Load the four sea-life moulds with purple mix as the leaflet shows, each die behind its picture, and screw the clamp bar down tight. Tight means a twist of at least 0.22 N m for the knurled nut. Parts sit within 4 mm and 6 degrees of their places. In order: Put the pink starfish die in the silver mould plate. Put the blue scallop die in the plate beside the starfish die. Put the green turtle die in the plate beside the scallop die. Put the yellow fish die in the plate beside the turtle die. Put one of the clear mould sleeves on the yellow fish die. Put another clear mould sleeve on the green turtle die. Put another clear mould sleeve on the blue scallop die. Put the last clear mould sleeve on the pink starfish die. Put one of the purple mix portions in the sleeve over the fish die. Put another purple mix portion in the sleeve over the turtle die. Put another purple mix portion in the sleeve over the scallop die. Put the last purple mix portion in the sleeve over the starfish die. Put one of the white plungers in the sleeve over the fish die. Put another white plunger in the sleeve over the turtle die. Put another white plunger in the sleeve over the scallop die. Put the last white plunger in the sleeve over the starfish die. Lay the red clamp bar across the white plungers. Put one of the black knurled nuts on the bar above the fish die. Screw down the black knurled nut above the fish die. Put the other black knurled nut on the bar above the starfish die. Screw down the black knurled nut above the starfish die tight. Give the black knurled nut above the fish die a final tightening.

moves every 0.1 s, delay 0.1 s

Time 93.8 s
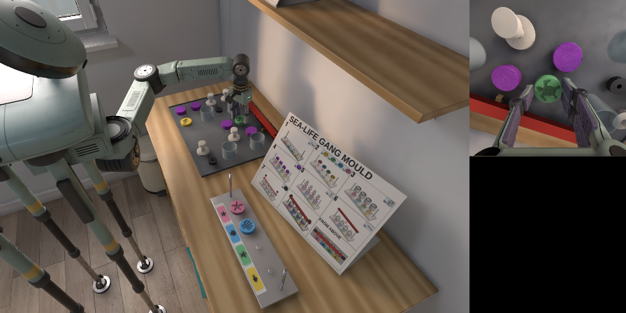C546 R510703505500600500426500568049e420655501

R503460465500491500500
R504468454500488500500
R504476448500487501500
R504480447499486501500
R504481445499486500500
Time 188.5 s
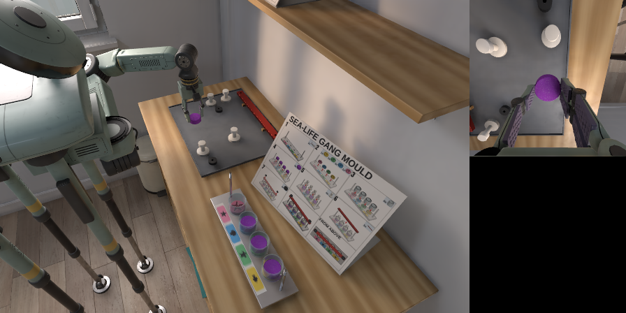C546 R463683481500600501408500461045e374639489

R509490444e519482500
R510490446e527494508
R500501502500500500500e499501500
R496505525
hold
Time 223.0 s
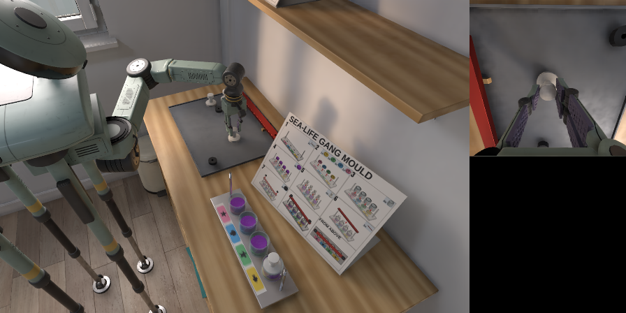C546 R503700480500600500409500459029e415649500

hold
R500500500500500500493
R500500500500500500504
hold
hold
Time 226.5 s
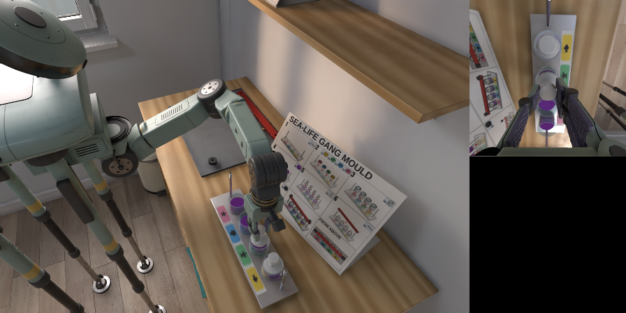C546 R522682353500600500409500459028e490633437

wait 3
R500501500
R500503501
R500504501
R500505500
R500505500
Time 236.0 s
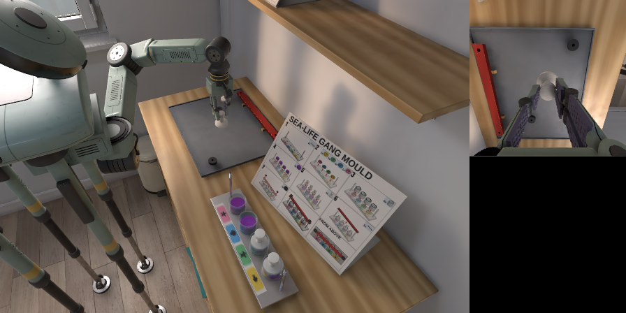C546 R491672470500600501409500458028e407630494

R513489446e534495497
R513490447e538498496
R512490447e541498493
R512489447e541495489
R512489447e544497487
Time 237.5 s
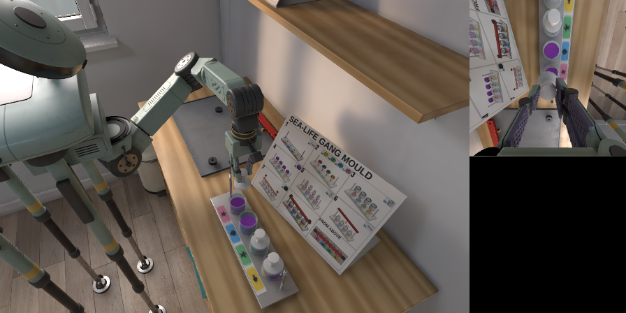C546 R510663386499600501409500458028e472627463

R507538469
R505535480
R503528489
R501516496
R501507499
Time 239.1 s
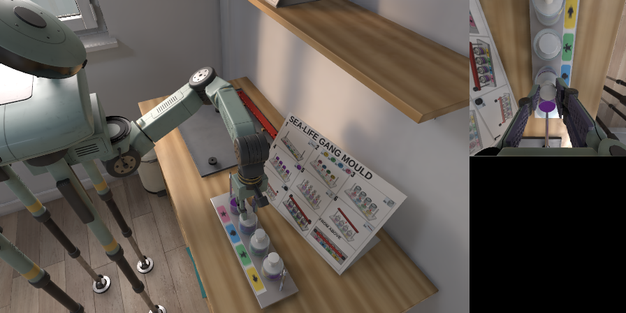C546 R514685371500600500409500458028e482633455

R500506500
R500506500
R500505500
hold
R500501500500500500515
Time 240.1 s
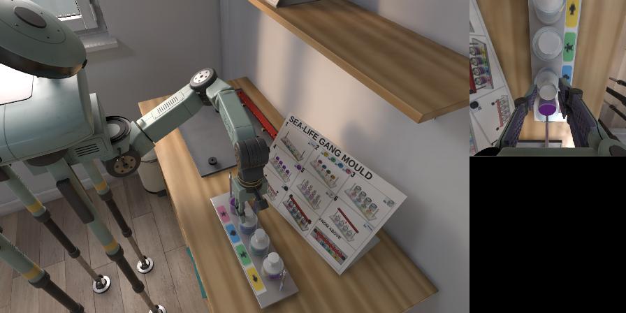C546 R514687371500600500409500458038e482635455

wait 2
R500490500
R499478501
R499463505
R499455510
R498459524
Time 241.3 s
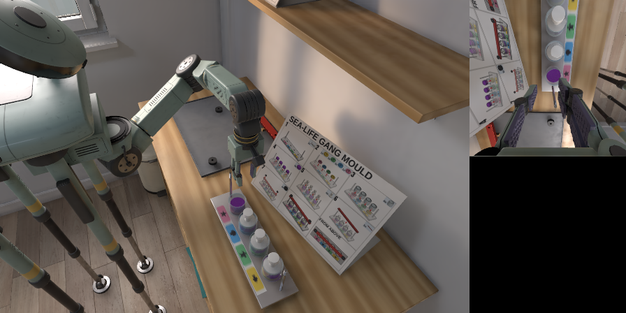C546 R511667392500600500409500458038e469629469

R494506557
R493506556
R493506557e459506527
R494507557500500500504e457504524
R494506556e460507521
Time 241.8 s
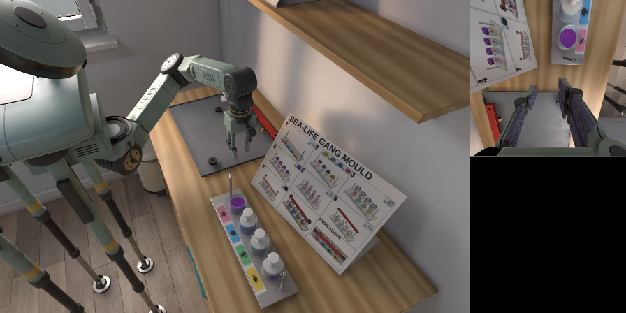C546 R508670422500600500409500459038e451637487

R494506556e459501516
R493506556e460500513
R493506557e464504511
R493506556e465499507
R494506556e468499505
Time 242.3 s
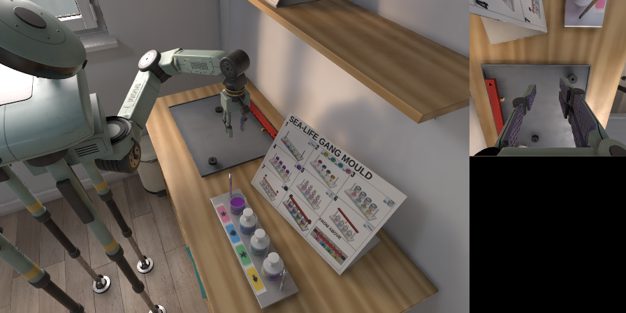C546 R504673452500600499409500459042e429639495

R493505556
R493507558
R494507556e478497501
R494506557e480493499
R493505557
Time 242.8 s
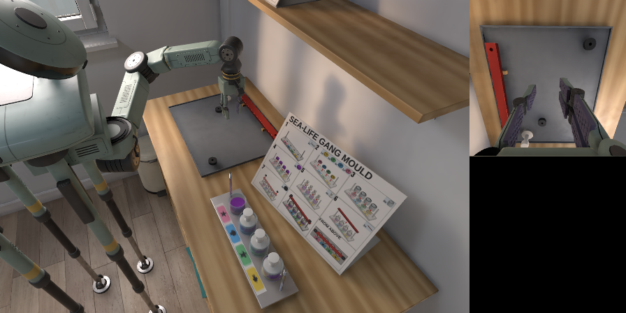C546 R501677482500600499409499459042e415641498

R493506556
R494506557
R494505556
R494506556
R494507557
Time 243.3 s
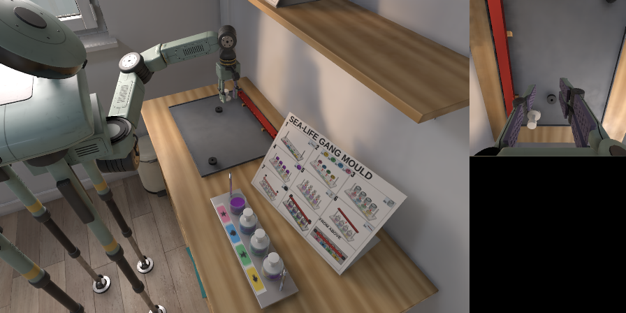C546 R497679511500600499409500459042e411643499

R494508557
R494510555502500500500
R495517551
R496524545
R498525533
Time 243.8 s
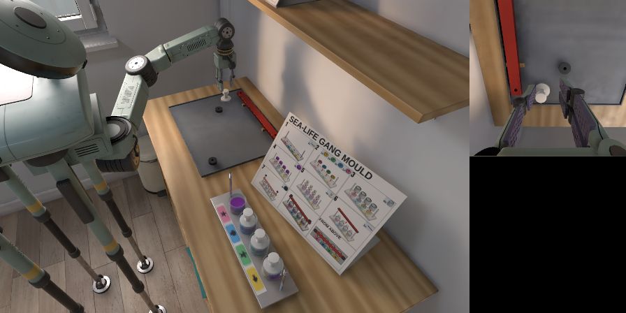C546 R493685541500600499409499459042e416647500

R499521522
R501513511
R501505505
R501501501
hold
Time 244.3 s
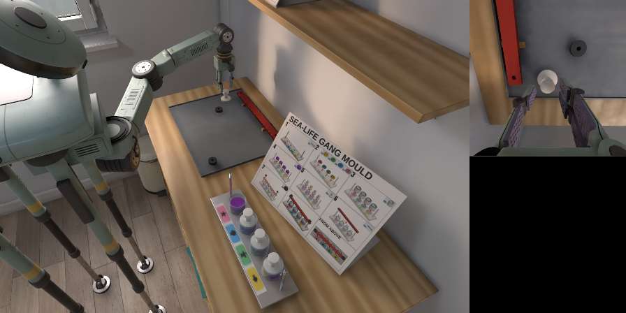C546 R492694551500600500409500459042e420651500

hold
R500506500
R500511499
R500515499
R500513500500500500481
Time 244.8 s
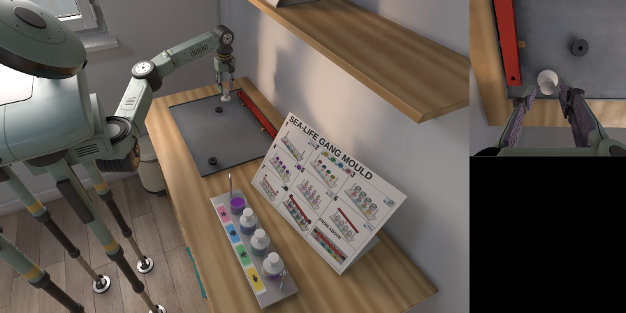C546 R492696551500600500409500459042e419652501

R501508501
hold
hold
hold
R501491497
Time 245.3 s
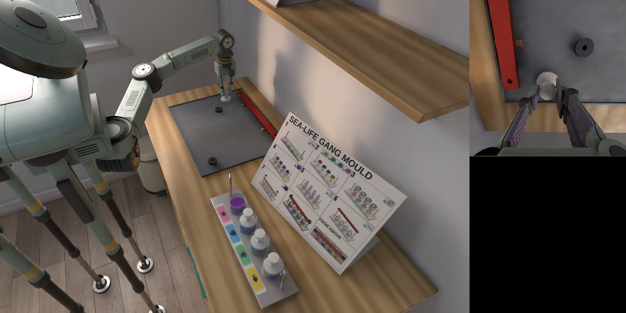C546 R492700551500600500409500459029e419654501

R503481492500500500493
R506470481500500500504
R509467470
R513472460
R515481453
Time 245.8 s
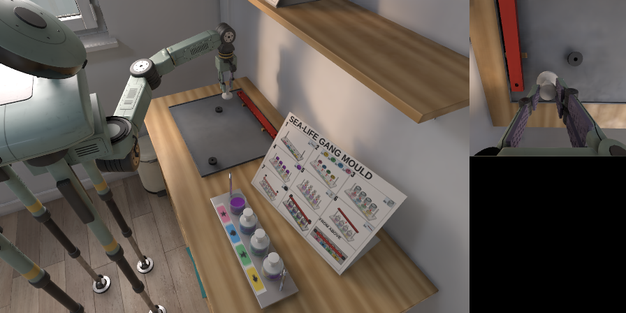C546 R495689544500600501409500458028e418649500

R516488448
R515490446
R515491447
R515491446
R515492445
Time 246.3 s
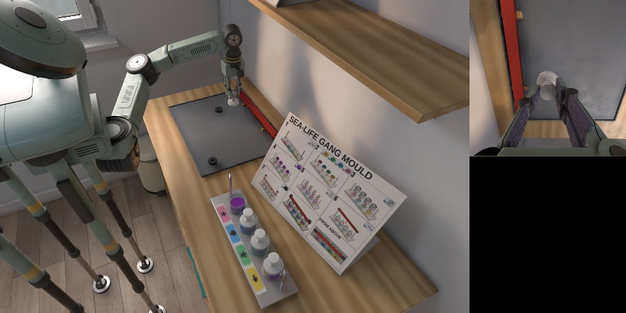C546 R502682518500600501409500458028e417644499

R515492445
R514492446
R513492446
R512492446
R512492445
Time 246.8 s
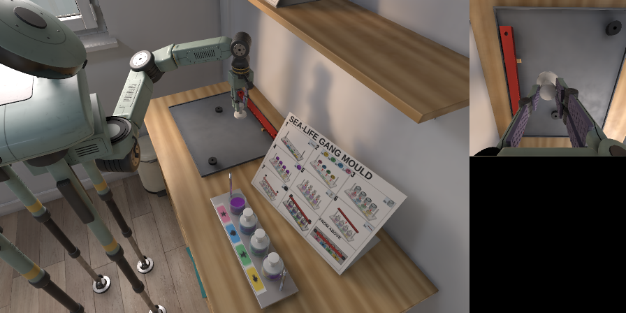C546 R510677490500600501409500458028e423639497

R512492445
R511491446
R509491446
R508492446
R507492445
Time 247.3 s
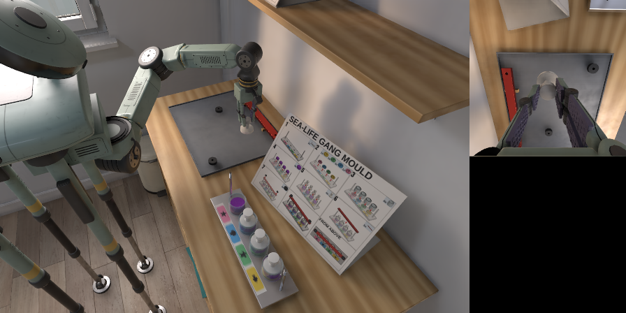C546 R516673461500600501409500458028e434634492

R506492446
R504492444
R502493445e528495484
R500493446e531502485
R498493445e529499482
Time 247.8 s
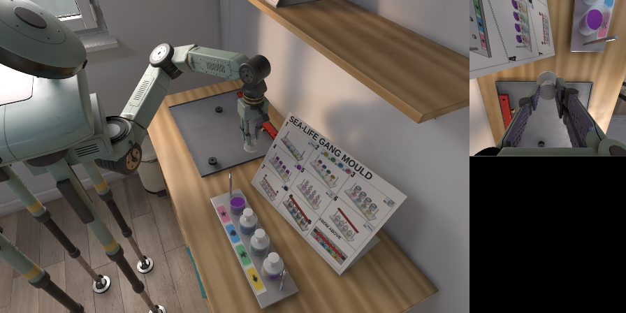C546 R518669432500600501409500458028e447628484

R495495446e525494480
R491496446e528501481
R486501447e527504482
R482509451
R480521461e519510490
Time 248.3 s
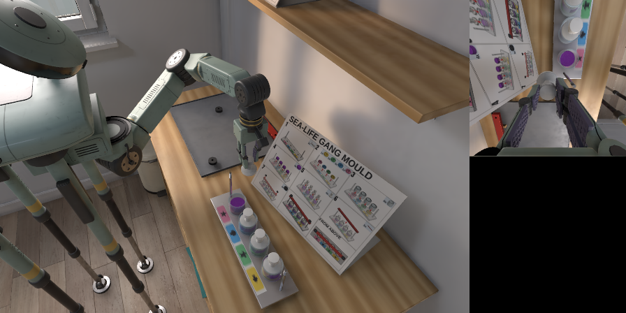C546 R514667403500600501409500458028e463628474

R481531470e520522496
R487533482e514522501
R491527490
R495514496
R498506499
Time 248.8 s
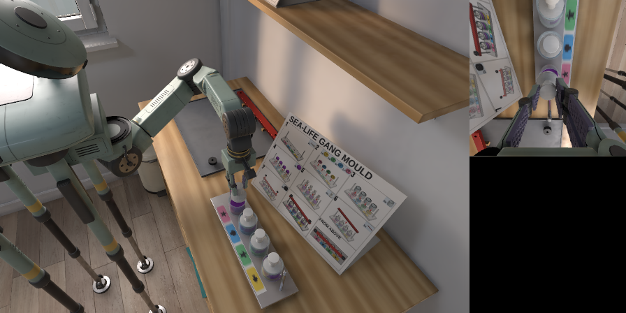C546 R506681389500600501409500458028e470634471

hold
hold
R500500500
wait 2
R500501501
R500503501
R500505501
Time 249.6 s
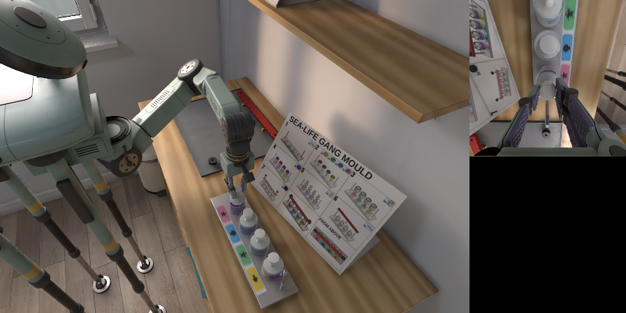C546 R506682389500600500409500459028e470635471

R500505500
R500505500
R500505500
R500505500
R500505500
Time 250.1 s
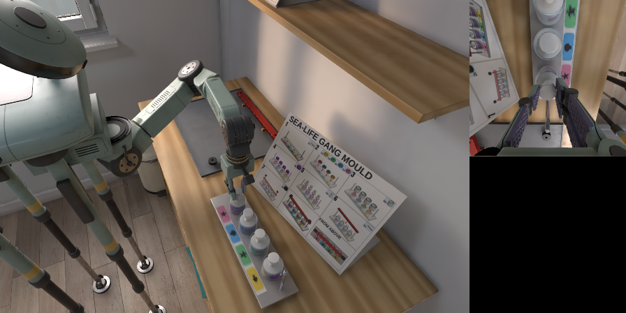C546 R506685389500600500409500459028e471636471

R500506500
R500506500
R500504500
R500502500500500500515
R500500500500500500510
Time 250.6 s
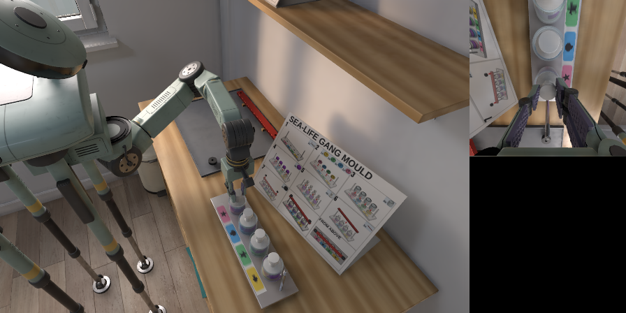C546 R506688389500600500409500459028e471637472

R500499500
hold
hold
hold
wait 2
R500490501
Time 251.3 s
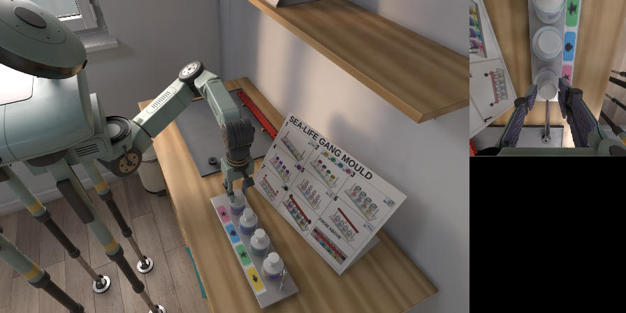C546 R506688389500600500409500459038e471637472

R500478501
R500464504
R501455509
R504457522
R506467534
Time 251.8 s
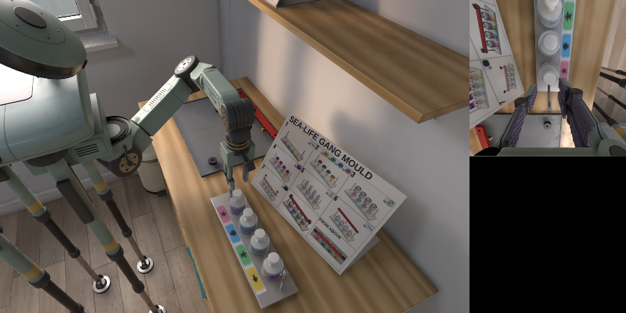C546 R506672392500600500409500458038e468632471

R509481547
R510494554
R510502556
R510504556e473508522
R510505555e469501519
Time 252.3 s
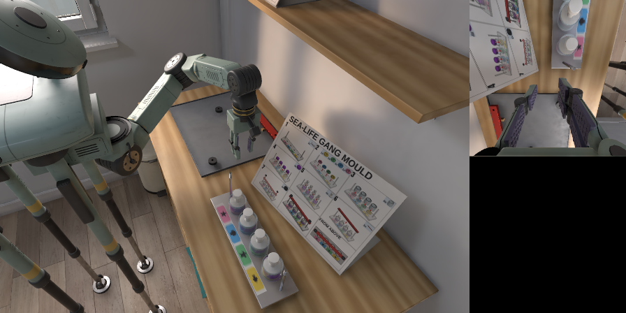C546 R511665418500600500409500459038e457635482

R510505556501500500505e473503516
R510505556e478507514
R510505555500500500503e476499511
R510505555e477498509
R510504554501500499500e484502507
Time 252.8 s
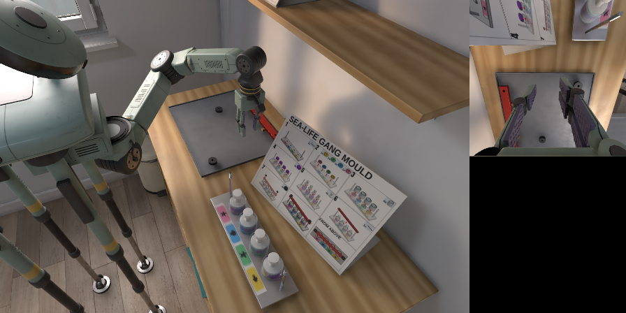C546 R516668447499600499409499459041e443636490

R510505555
R510505555
R510504555e493499502
R510504556501500500504e494493499
R510504556e499496499
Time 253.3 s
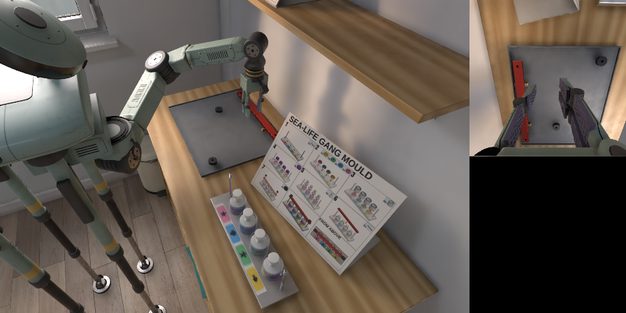C546 R521670476500600499409499459041e437638493

R511505556
R511507556501500499497
R510510554
R510516549
R509524544501500500500
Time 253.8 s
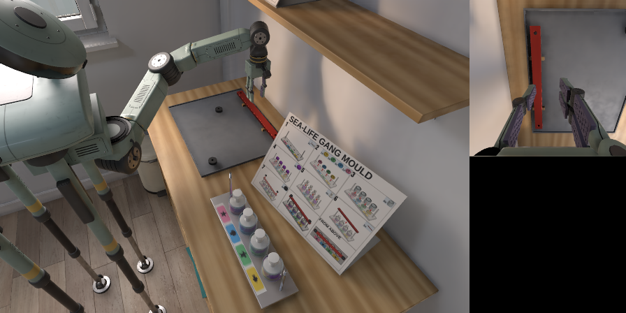C546 R526674505500600499409500459043e440639493

R507526533
R505521521
R503513510
R502506503
hold
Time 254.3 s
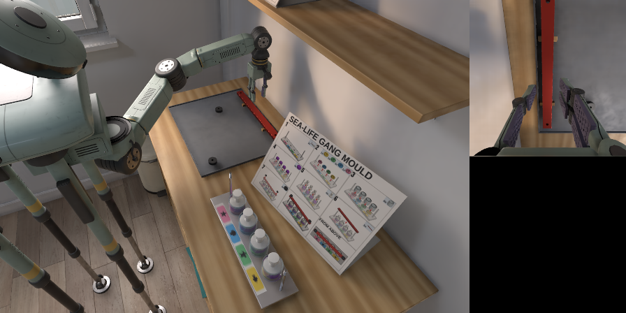C546 R528684518500600500409500459043e445645493

R501500500
hold
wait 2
R500506499
R499513499
R499524500
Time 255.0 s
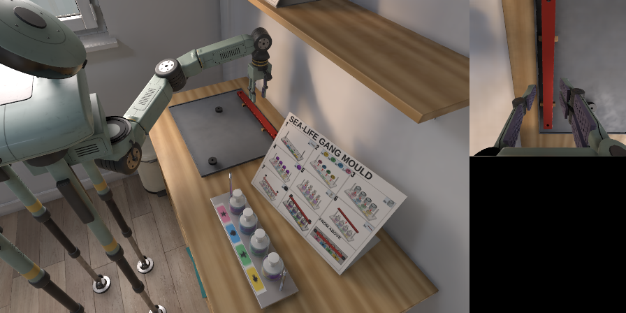C546 R528686518500600500409500459043e445646493

R500532500
R500537500
R500537500
R500527500
R500518500500500500480
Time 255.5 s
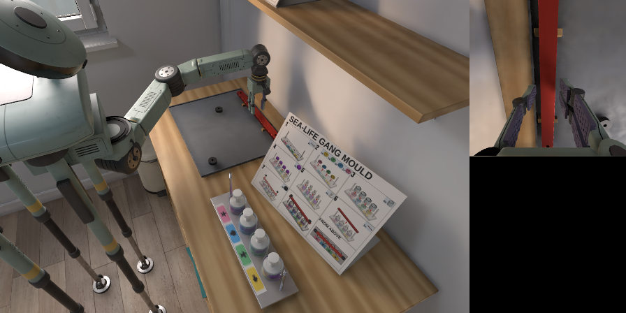C546 R528702518500600500409500459043e442653496

R500508500
R500503501
R501500501
hold
hold
